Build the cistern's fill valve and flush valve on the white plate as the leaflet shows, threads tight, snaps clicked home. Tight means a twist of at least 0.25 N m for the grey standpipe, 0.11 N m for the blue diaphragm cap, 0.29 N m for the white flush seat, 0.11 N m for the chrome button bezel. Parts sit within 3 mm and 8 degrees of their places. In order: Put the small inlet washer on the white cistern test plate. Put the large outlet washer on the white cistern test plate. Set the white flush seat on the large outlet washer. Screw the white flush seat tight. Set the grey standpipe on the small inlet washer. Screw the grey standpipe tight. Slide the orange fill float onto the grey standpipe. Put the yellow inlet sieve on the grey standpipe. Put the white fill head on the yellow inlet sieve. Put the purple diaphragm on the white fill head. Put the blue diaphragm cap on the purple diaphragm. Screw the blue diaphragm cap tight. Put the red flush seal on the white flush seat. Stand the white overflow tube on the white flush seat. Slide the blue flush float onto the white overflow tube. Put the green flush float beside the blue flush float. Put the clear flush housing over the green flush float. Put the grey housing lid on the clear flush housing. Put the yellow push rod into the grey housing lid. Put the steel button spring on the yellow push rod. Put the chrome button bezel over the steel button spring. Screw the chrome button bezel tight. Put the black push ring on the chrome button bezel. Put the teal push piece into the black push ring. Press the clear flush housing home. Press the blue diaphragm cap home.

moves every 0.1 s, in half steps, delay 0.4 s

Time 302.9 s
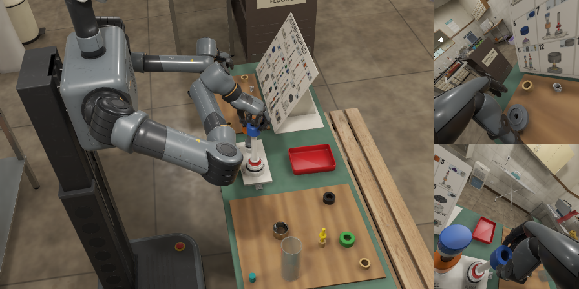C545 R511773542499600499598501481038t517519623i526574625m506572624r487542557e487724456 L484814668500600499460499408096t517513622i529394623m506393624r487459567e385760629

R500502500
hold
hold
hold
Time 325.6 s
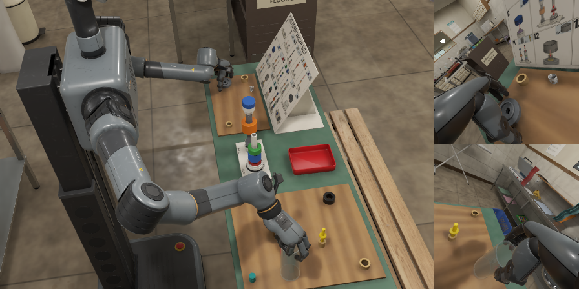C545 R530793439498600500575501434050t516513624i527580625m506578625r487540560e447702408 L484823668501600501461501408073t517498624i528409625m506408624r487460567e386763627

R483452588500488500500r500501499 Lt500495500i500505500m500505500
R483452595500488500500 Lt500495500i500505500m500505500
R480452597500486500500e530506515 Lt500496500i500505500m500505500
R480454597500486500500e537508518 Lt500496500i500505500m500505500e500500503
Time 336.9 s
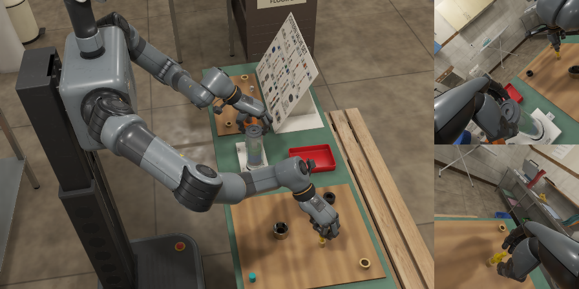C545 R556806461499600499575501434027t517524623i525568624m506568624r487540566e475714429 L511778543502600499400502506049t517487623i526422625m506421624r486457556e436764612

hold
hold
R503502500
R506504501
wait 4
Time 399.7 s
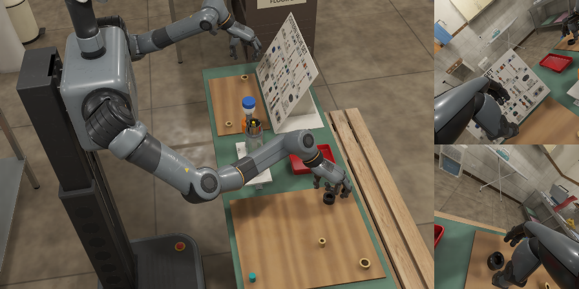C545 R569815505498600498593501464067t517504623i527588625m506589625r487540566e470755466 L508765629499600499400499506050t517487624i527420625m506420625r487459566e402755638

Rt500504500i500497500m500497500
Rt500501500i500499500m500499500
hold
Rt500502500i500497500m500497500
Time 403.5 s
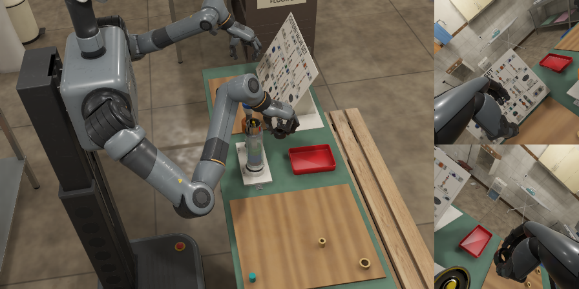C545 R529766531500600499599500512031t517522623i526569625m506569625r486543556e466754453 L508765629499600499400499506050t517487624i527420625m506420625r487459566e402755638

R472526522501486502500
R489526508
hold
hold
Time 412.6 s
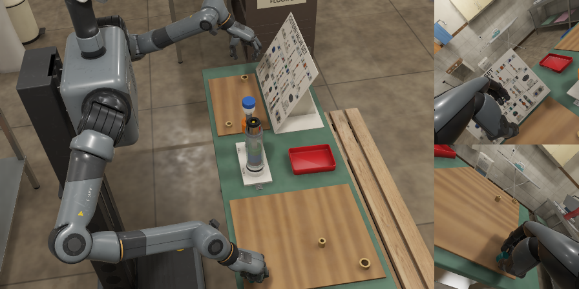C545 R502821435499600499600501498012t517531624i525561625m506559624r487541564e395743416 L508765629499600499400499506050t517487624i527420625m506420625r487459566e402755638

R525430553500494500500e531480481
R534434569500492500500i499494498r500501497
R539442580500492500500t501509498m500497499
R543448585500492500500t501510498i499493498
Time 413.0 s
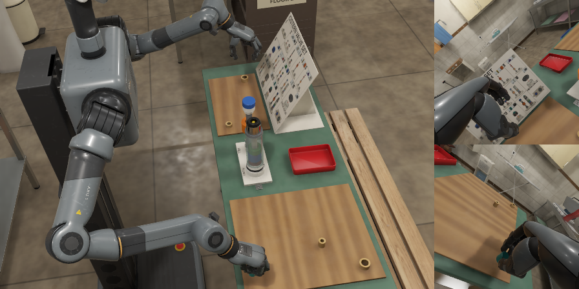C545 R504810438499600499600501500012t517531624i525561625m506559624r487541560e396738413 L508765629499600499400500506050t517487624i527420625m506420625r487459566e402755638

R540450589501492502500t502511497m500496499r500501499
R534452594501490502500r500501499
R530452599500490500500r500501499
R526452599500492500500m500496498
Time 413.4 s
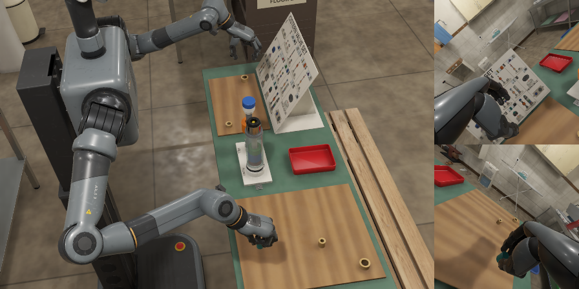C545 R511799452500600498600500505012t516531624i525560625m506559624r487542558e403738411 L508765629499600499400499506050t517487624i527420625m506420625r487459566e402755638

R520450598502492499500
R512452594502492499500
R508452595500492500500
R505450597500492500500
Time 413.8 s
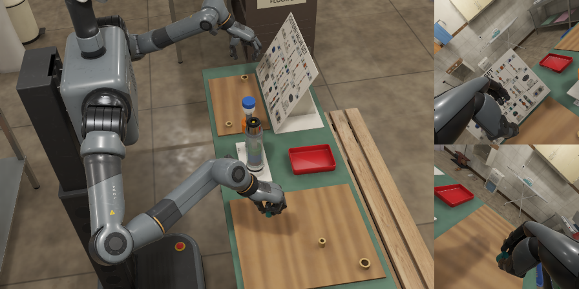C545 R519787475499600498599501512012t517531623i525561625m506559624r486543556e424745415 L508765629499600499400499506050t517487624i527420625m506420625r487459566e402755638

R501448599500490500500e581512549
R494448599501490502500e580508554
R487448597503492500500e572508557
R482448593502492499500
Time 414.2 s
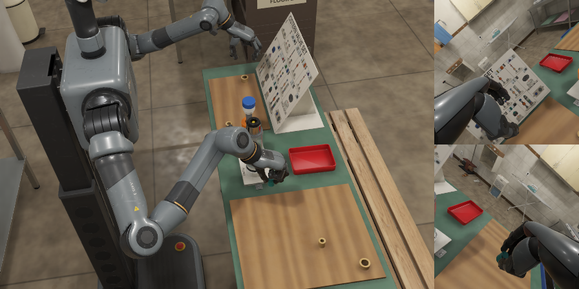C545 R521777496500600498598501518012t517531623i525561625m506559624r486543556e441750423 L508765629499600499400499506050t517487624i527420625m506420625r487459566e402755638

R477448589500492500500
R473448590501492502500
R470454587501492502500
R469462581500492500500
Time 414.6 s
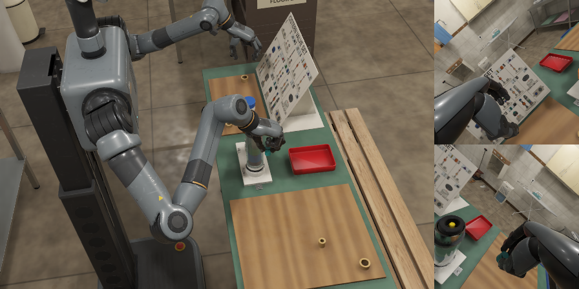C545 R519765517500600499597500524012t517531623i525561625m506559624r486543556e457752436 L508765629499600499400499506050t517487624i527420625m506420625r487459566e402755638

R475484562500492500500
R484504543
R491508521t501508498m500498499
Rt501507498m500499499
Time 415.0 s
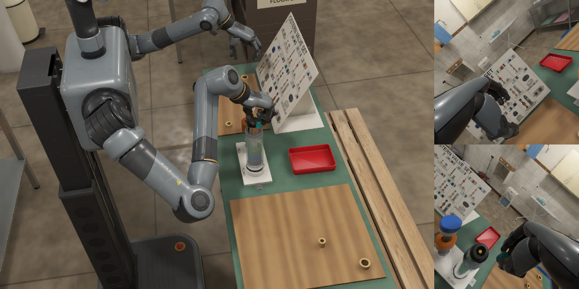C545 R514756533500600499596501529012t517531623i525561625m506559624r486543556e467752448 L508765629499600499400499506050t517487624i527420625m506420625r487459566e402755638

hold
hold
R500512503
R499522506502500499500
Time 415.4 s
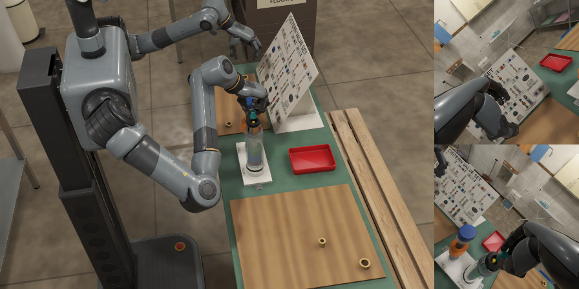C545 R511756541500600498595501532012t517531624i525561625m506559624r486543556e471751456 L508765629499600499400499506050t517487624i527420625m506420625r487459566e402755638

R501524504
R500520503
R500518500t502508498m500498500
R500516500
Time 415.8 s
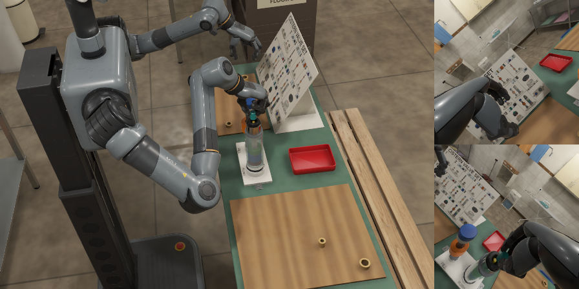C545 R511758541500600499595501532012t517531623i525560625m506559624r486543556e470752456 L508765629499600499400499506050t517487624i527420625m506420625r487459566e402755638

Rt502509498
R500502500t501509498m500498499
hold
hold
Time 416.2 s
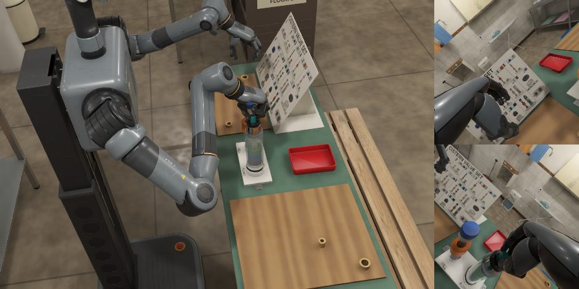C545 R511763542500600499595500532012t517531623i525560625m506559624r486543556e468753454 L508765629499600499400499506050t517487624i527420625m506420625r487459566e402755638

R500508500t502510498i499492498
R500514500
R500510500
Rt502510497i499492497m500497499
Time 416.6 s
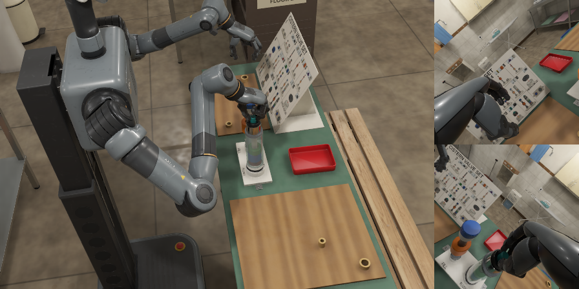C545 R511763542500600499595500532012t517531624i525560625m506559624r486543556e468754454 L508765629499600499400499506050t517487624i527420625m506420625r487459566e402755638

hold
hold
Rt502511497m500498499
Rt501506499i500496499m500499500
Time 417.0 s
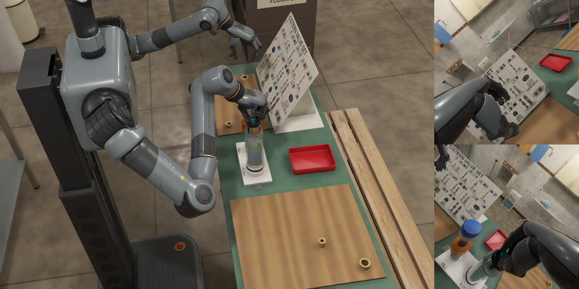C545 R511764542501600500595500532012t517531624i525560625m506559624r486543556e467754454 L508765629499600499400500506050t517487624i527420625m506420625r487459566e402755638

Rt500500501i500500501m500501500
Rt500499500i500501500
Rt500499500i500502500m500502500
Rt500498499i500503499m500502500
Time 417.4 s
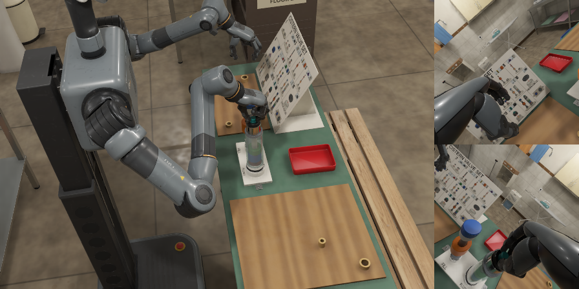C545 R511764542501600500595500532012t517531624i525560625m506558624r486543556e467754454 L508765629499600499400499506050t517487624i527420625m506420625r487459566e402755638

Rt500498500i500503500m500503500
Rt501492499i501511500m500509500r500499504
Rt501488500i502518500m500516500r500499505
Rt500484500i502525499m500522500r500499505
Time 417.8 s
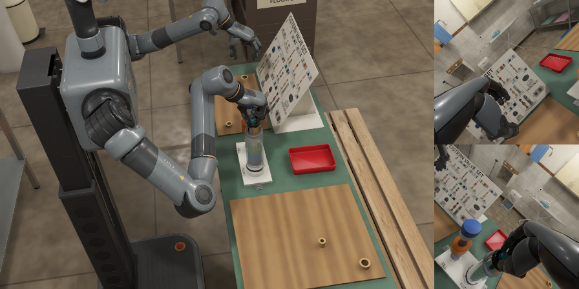C545 R511764542500600500595500532015t516528624i525561625m506560624r486543556e467754454 L508765629499600499400499506050t517487624i527420625m506420625r487459566e402755638

R502504499t500483500i503528497m500527499r500499505
Rt500482500i502521499m500529498r500499505
Rt500483499i501512500m500530496r500499504
Rt500490500i500503502m500519497
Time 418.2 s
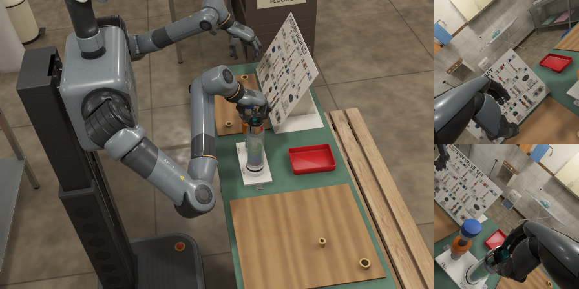C545 R511765542500600500595500532036t517520624i526573625m506571624r487542560e467754454 L508765629499600499400500506050t517487624i527420625m506420625r487459566e402755638

Rm500500501r500500501
Rt500499500m500489503r500500501
Rm500488503
R499490498e506492498
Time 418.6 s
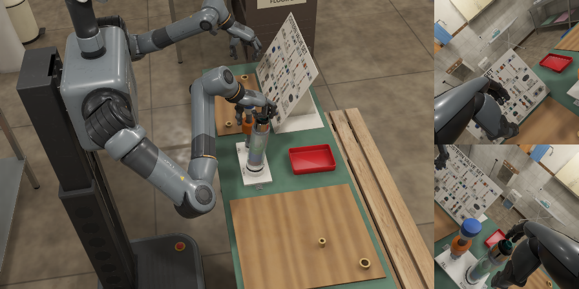C545 R511765542500600499595500532087t517499624i528599624m506606622r487540566e467754454 L508765629499600499400499506050t517487624i527420625m506420625r487459566e402755638

R500472497503500500500
R503478490512500504500
R506510481525500507500
R507538471531502510500
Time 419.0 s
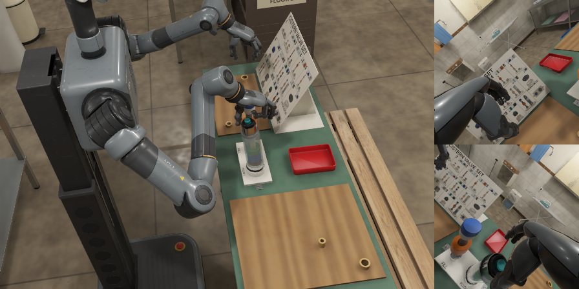C545 R511764542500600499595500532085t517496624i528598625m506598624r487540567e468753453 L508765629499600499400499506050t517487624i527420625m506420625r487459566e402755638

R505548469537504511500
R503550473537504511500
R503552476537504511500
R504554478537504511500
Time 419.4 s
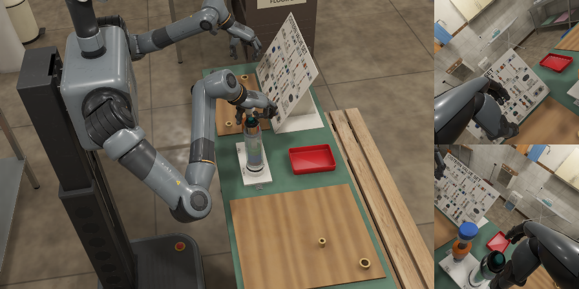C545 R512765539495599514595500531085t517496624i528598625m506598624r487540567e460756447 L508765630499600499400499506050t517487624i527420625m506420625r487459566e402755638

R507554478539502510500
R507554478539502510500
R506554477536504509500
R504552478536504509500
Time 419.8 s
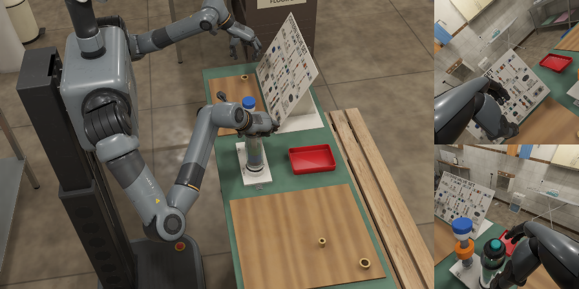C545 R512775535489592538596500529085t517496624i528598625m506598624r487540567e447761439 L508765629499600499400499506050t517487624i527420625m506420625r487459566e402755638

R505552479539504510500
R505552482537504508500
R501554484536502509500
R501548487530502508500
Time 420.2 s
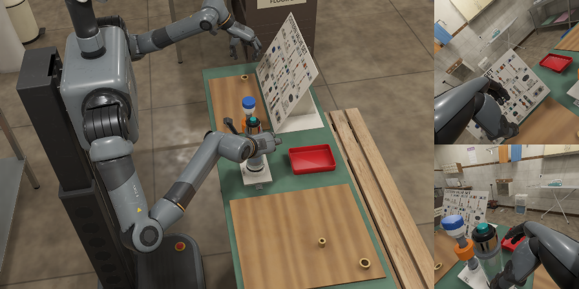C545 R513786532484577562596499527085t517496624i528598625m506598624r487540567e432763434 L508765629499600499400499506050t517487624i527420625m506420625r487459566e402755638

R501534492523502506500
R500520497515502504500e512488486
R500508500
hold
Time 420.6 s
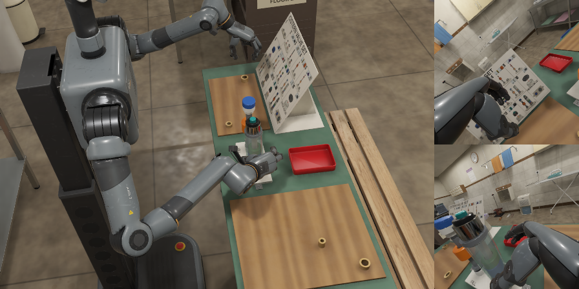C545 R514797528481554582597498525085t517496624i528598625m506598624r487540567e427761429 L508765629499600499400499506050t517487624i527420625m506420625r487459566e402755638

R500500500500500500500
hold
hold
hold
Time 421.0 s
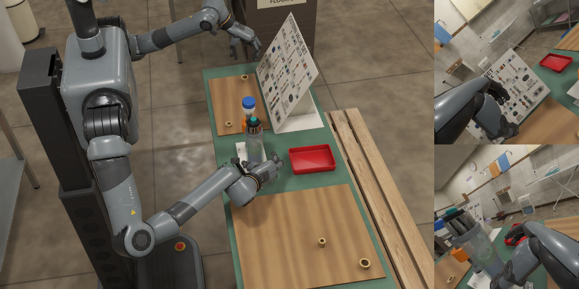C545 R514799528481548585597498523085t517496624i528598625m506598624r487540567e428759428 L508765629499600499400499506050t517487624i527420625m506420625r487459566e402755638

hold
hold
hold
hold
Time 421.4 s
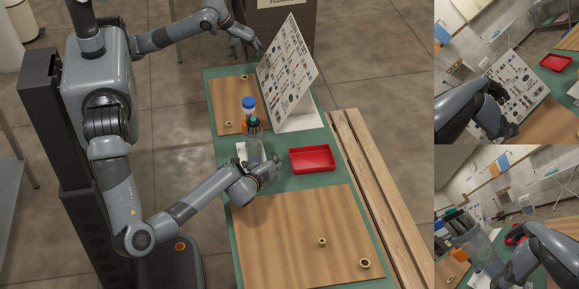C545 R514800528481548585597498523085t517496624i528598625m506598624r487540567e428759428 L508765629499600499400499506050t517487624i527420625m506420625r487459566e402755638

R498502504
R494508516
R491518533
R489522544
R489524547500502500500
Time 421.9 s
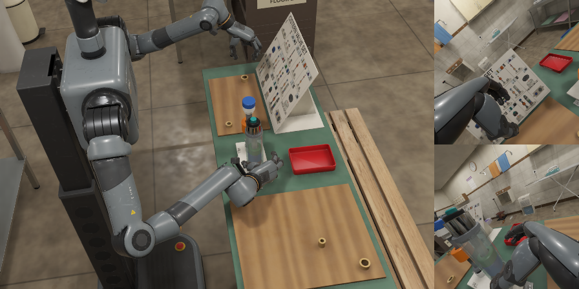C545 R514799528481548585597498523085t517496624i528598625m506598624r487540567e428759428 L508765629499600499400499506050t517487624i527420625m506420625r487459566e402755638

R490522539
R493516529
R497508517
hold
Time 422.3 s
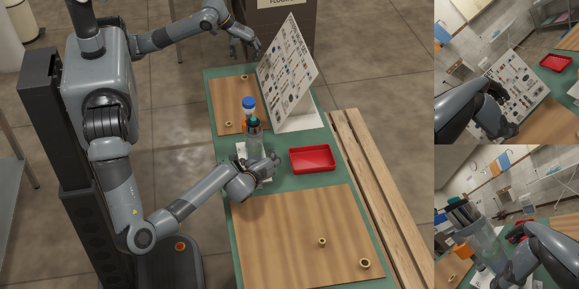C545 R512803536480548585597498523085t517496624i528598625m506598624r487540567e428763433 L508765629499600499400499506050t517487624i527420625m506420625r487459566e402755638

hold
hold
Rt500505500i500496500m500494501
hold
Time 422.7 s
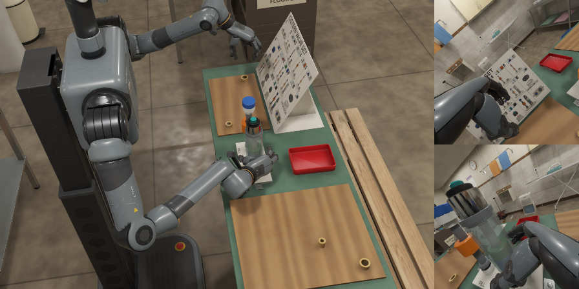C545 R511806541481548586597498523085t517496624i528598625m506598624r487540567e427767439 L508765629499600499400499506050t517487624i527420625m506420625r487459566e402755638

Rt500505500i500496500
Rt500505500i500496500m500495500
Rt500505500i500496500m500495500
Rt500505500i500496500
Rt500505500i500496500m500495500
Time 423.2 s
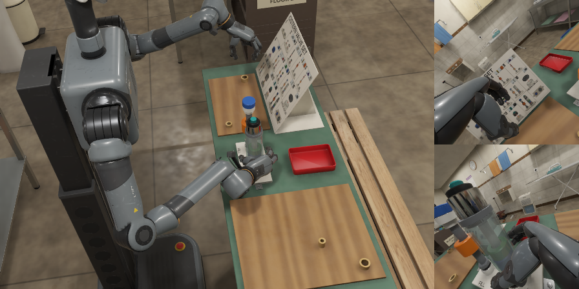C545 R511806541481548586597498523075t517501624i528594625m506592625r487540567e426767439 L508765629499600499400499506050t517487624i527420625m506420625r487459566e402755638

Rt500504500i500496500m500495500
Rt500504500i500496500m500495500
Rt500504500i500496500m500495500
Rt500504500i500496500m500495500
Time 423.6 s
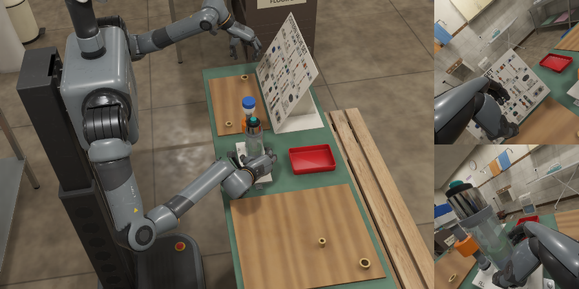C545 R511806541481548586597498523065t517507624i527589625m506587625r487540567e426767439 L508765629499600499400499506050t517487624i527420625m506420625r487459566e402755638

Rt500504500i500496500m500499500
Rt500499500i500495500
Rt500499500i500501500m500499499
Rt500506500i500498500m500495499r500500499
Rt501513499i500496499m500493498r500500497
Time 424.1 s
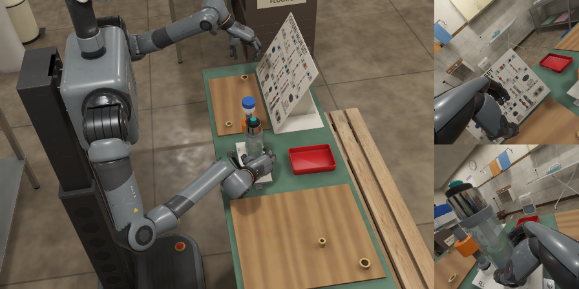C545 R511806541481548586597498523055t517511624i527583625m506582625r487540567e426767439 L508765629499600499400499506050t517487624i527420625m506420625r487459566e402755638

Rt501517498i499492499m500491498
Rr500500497
Rt501516498i499492499m500490498r500500497
Rr500500497
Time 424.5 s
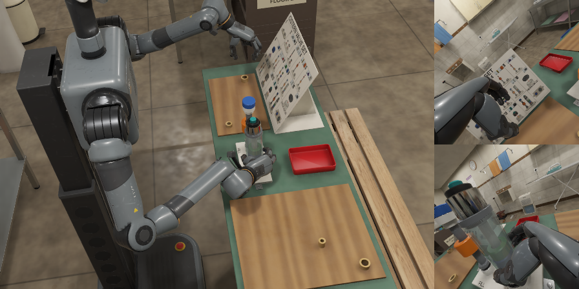C545 R511806541481548586597498523053t517512624i527582625m506581625r487540566e427767439 L508765629499600499400499506050t517487624i527420625m506420625r487459566e402755638

Rr500500497
Ri499492500r500500497
R500498500
R500494500r500501497
R500492500
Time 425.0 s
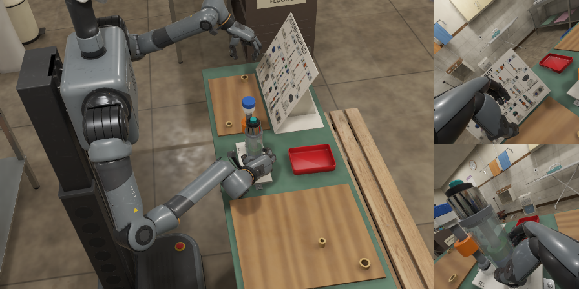C545 R511806541481548586597498523052t517512623i527582624m506581624r487540561e426767439 L508765629499600499400499506050t517487624i527420625m506420625r487459566e402755638

R500492500
Rr500501499
R500498500
R500504500
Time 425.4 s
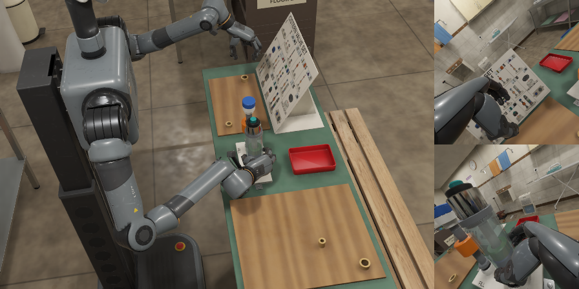C545 R511806541481548586597498523052t517512623i527581625m506581624r487541559e426767439 L508765629499600499400499506050t517487624i527420625m506420625r487459566e402755638

R500508500
R500510500
R500510500
R500512500
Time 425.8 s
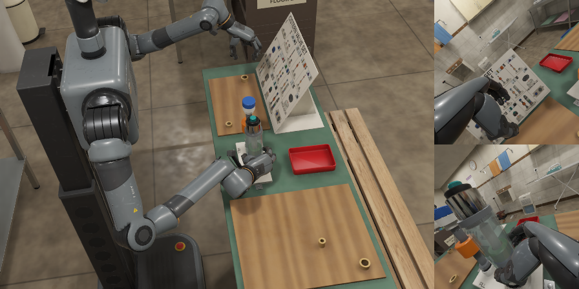C545 R511805541481548586597498523052t517512623i527581625m506581624r487542557e426767439 L508765629499600499400499506050t517487624i527420625m506420625r487459566e402755638

hold
R498506501
R498502501 L501502502
R498498501
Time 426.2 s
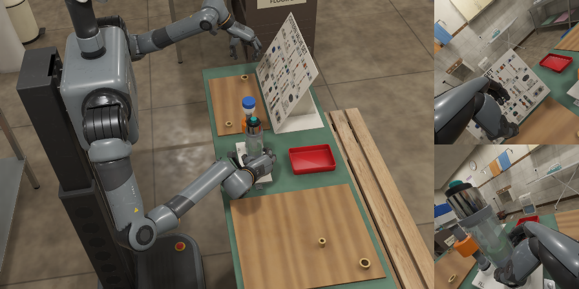C545 R511806541481548586597497523052t517512624i527581625m506580624r487542557e427767439 L508765629499600499400499506050t517487624i527420625m506420625r487459566e402755638

R500494503500500500500
R500492503
hold
hold
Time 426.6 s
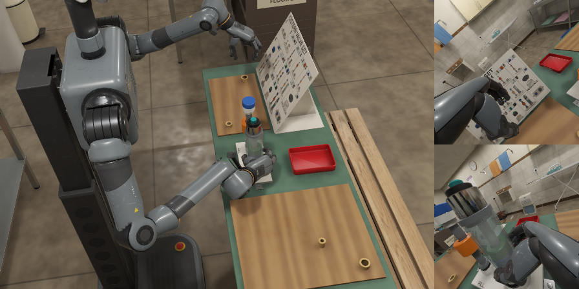C545 R511807541481548586597497523052t517512623i527581625m506580624r487542557e427767439 L508765629499600499400499506050t517487624i527420625m506420625r487459566e402755638

R498498501
R498500501
hold
R498500501
hold
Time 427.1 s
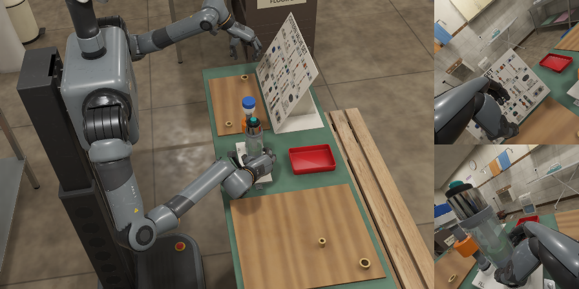C545 R511806541481548586597498523052t516512623i527581625m506580624r487542557e426767439 L508765629499600499400499506050t517487624i527420625m506420625r487459566e402755638

hold
Rt501508500i500496500m500496500
Rt499500500i500499500m500499500
Rt500499500i500501500m500501500
R498500501t500499500i500502500m500502500 L500500500
Rt500498500i500502500m500502500
Rt500498500i500503500m500503500
Rt500492500i501508500m500508500r500499504
Rt501488500i501513500m500513500r500499505
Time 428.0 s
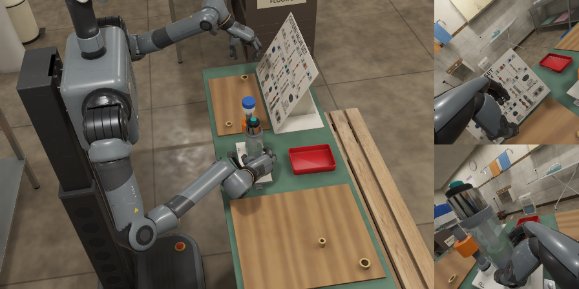C545 R511806541481548586597497523055t516510623i527582625m506581625r487542557e427767439 L508765629499600499400499506050t517487624i527420625m506420625r487459566e402755638

Rt501489500i501511500m500512500r500500506
Rr500499506
Rt500497500r500499505
hold
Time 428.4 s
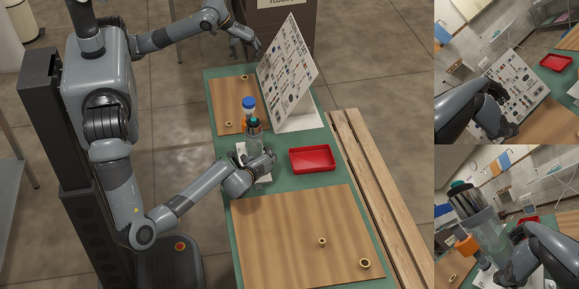C545 R511806541481548586597497523071t516503624i528591625m506590625r487541560e427767439 L508765629499600499400499506050t517487624i527420625m506420625r487459566e402755638

R502494489
R505484472
R509472454
R513462442
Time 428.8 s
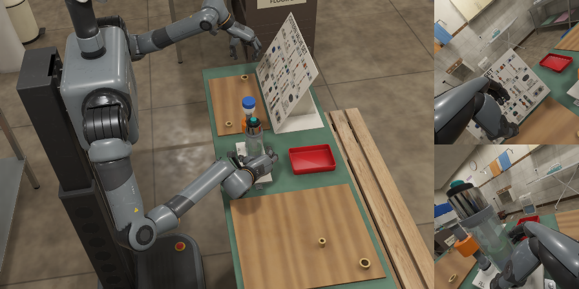C545 R511806541481548586597497523084t517496624i528597625m506597625r487540566e427767439 L508765629499600499400499506050t517487624i527420625m506420625r487459566e402755638

R513444442490498497500
R512418450471496493500
R512408448456496489500
R516414432448498488500
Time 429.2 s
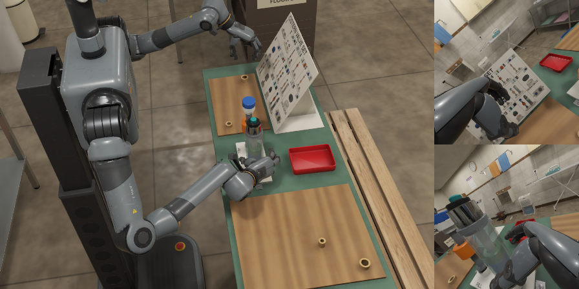C545 R513802534481548586597497523084t517496624i528597625m506597625r487540566e427764434 L508765629499600499400499506050t517487624i527420625m506420625r487459566e402755638

R521428419448496488500 L498498501
R524438412448496488500
R527440410446496486500
R524442410446496486500 L502500499
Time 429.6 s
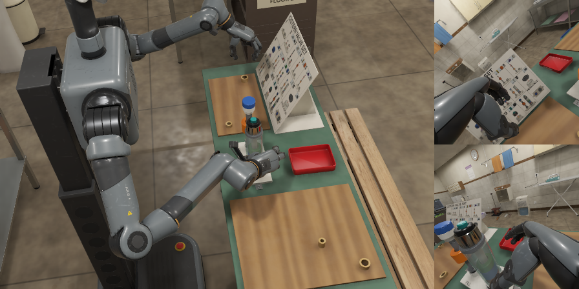C545 R515786521483568572597497525084t517496624i528597625m506597625r487540566e428757425 L508765629499600499400499506050t517487624i527420625m506420625r487459566e402755638

R523446411448494485500
R521452415448494485500
R519466426455496488500
R514490444464498491500
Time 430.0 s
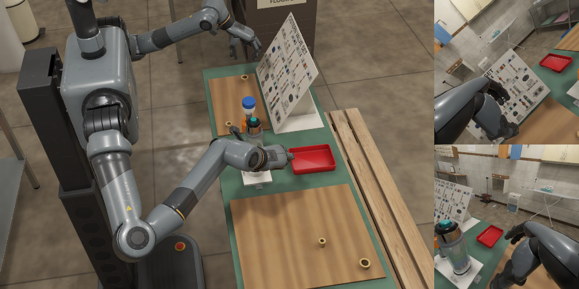C545 R521774501490591540596499528084t517496624i528597625m506597625r487540566e434742415 L508765629499600499400499506050t517487624i527420625m506420625r487459566e402755638

R509506467477498494500
R504506488
hold
R500500500
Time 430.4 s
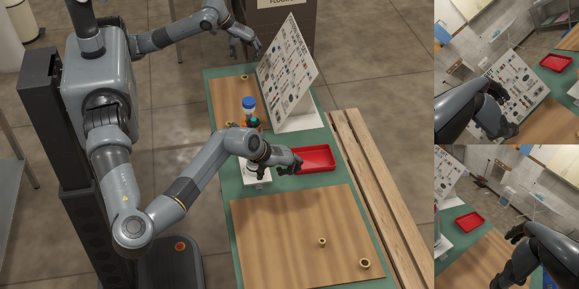C545 R525766482499600503595500531084t517496624i528597625m506597625r487540566e437726408 L508765629499600499400499506050t517487624i527420625m506420625r487459566e402755638

hold
L500498490500502500500t500504500i500496500m500495500
L502498472500508500500t500506500i501494500m500494500
L503494449500512500500
L503490427500518500500
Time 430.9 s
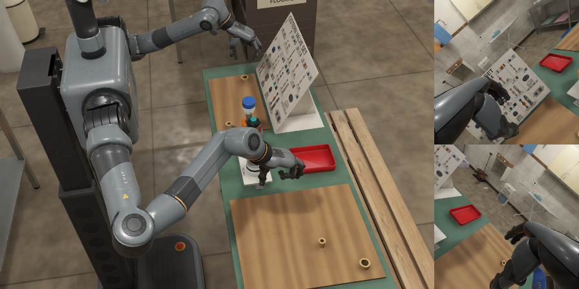C545 R526767480500600499595501532084t517496624i528597625m506597625r487540566e438725408 L508765629499600499400499506050t517487624i527420625m506420625r487459566e402755638

L501486411500522500500
L503484403500524500500
L500482400500524500500
L498482399500524500500
